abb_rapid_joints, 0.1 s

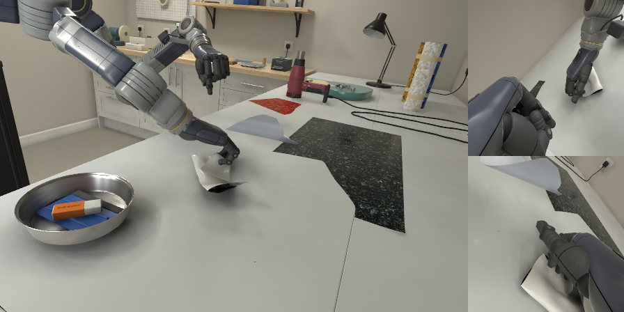R joints -50 81 109 51 -45 -50 -80, 609 135 -12, 11 13 -99, 60 79 17, 0, tips 64 96 80, 22 66 96, 4 68 101, -11 64 97, -30 56 83. L joints 63 35 -35 102 69 -83 -38, 499 298 124, 35 -24 -91, -74 52 -42, 0, tips 21 -44 80, 18 -48 125, 6 -43 75, -10 -40 66, -22 -39 60. Torso joints 597. Camera 897 -364 282, -39 83 -41, 88 46 9
T_ROB_R: MoveAbsJ [-50.5,81.0,108.8,51.0,-45.1,-50.1,-80.4], vmax, fine, tool0;
T_ROB_R: g_MoveTo 0.0;
T_ROB_R: Set_thumb [64.4,95.8,80.2];
T_ROB_R: Set_index [22.4,65.7,96.1];
T_ROB_R: Set_middle [4.5,67.7,101.0];
T_ROB_R: Set_ring [-10.6,64.0,97.4];
T_ROB_R: Set_little [-30.4,56.4,83.2];
T_ROB_L: MoveAbsJ [63.4,35.0,-35.3,102.0,69.3,-82.8,-38.5], vmax, fine, tool0;
T_ROB_L: g_MoveTo 0.0;
T_ROB_L: Set_thumb [21.3,-44.4,80.4];
T_ROB_L: Set_index [17.6,-47.7,124.5];
T_ROB_L: Set_middle [6.3,-43.3,74.6];
T_ROB_L: Set_ring [-9.8,-40.2,66.1];
T_ROB_L: Set_little [-21.7,-39.2,59.6];
Set_torso [596.9];

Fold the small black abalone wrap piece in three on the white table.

T_ROB_R: MoveAbsJ [-47.3,80.3,108.7,49.2,-46.4,-49.1,-78.2], vmax, fine, tool0;
T_ROB_R: Set_thumb [64.4,95.7,80.3];
T_ROB_R: Set_index [21.8,66.5,97.7];
T_ROB_R: Set_middle [4.5,71.3,104.9];
T_ROB_R: Set_ring [-12.8,63.4,96.6];
T_ROB_R: Set_little [-30.4,56.4,83.7];
T_ROB_L: MoveAbsJ [63.2,35.1,-35.5,101.9,69.0,-82.6,-38.3], vmax, fine, tool0;
T_ROB_L: Set_thumb [21.3,-44.5,80.4];
T_ROB_L: Set_index [17.0,-47.7,124.3];
T_ROB_L: Set_middle [6.3,-43.3,74.5];
T_ROB_L: Set_ring [-9.9,-40.2,66.0];
T_ROB_L: Set_little [-21.7,-39.3,59.7];
